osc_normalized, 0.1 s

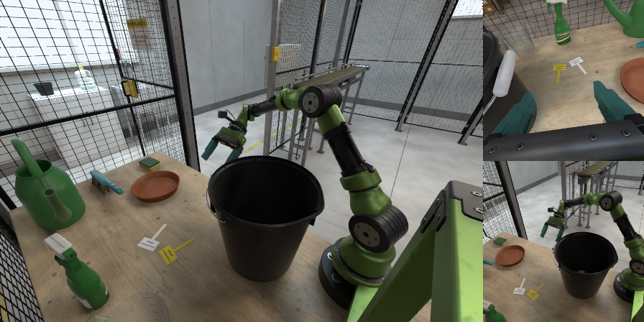R 480 26 214, 0 82 -57, 100 0 0, 94. Camera 37 430 570, 54 -66 -51, -77 -63 0

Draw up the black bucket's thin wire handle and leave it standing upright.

[-0.024, 0.004, -0.007, 0.000, 0.000, 0.000, -1.00]
